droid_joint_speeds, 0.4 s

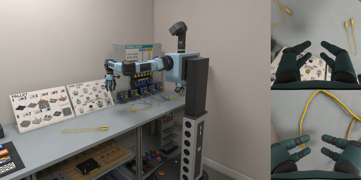R joints 5 78 -34 93 76 -65 -77, 361 -476 35, -4 1 -100, 4 100 1, 24, tips 19 -20 109, 19 20 109, -19 20 109, -19 -20 109. L joints 70 83 -68 98 87 -92 -50, 436 453 251, 1 0 -100, -42 91 0, 24, tips 18 20 131, 19 -20 131, -19 -20 131, -19 20 131. Torso joints 832. Base. Camera -795 1304 626, 71 -66 -25, -68 -73 -2

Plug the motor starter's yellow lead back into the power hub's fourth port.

[-0.25, 0.37, -0.02, 0.03, 0.33, 0.33, -0.22, 0.79, 0.000, 0.000, 0.000, 0.000, 0.000, 0.000, 0.000, 0.000, 0.000, 0.000, 0.000, 0.000, 0.00, 0.00, 0.00, 0.00, 0.00, 0.00, 0.00, 0.78, 0.000, 0.000, 0.000, 0.000, 0.000, 0.000, 0.000, 0.000, 0.000, 0.000, 0.000, 0.000, 0.000, 0.000, 0.000, 0.000]
